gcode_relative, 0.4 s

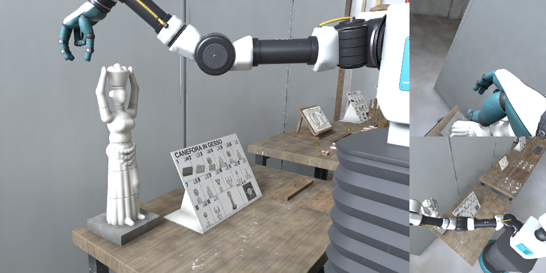R 489 -691 592, 6 0 -100, 49 -87 3, 42, tips 15 18 125, 24 75 125, 6 75 125, -10 40 66, -21 39 60. Base. Camera 831 209 585, -64 -73 -22, -75 66 1

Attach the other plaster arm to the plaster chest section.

M2
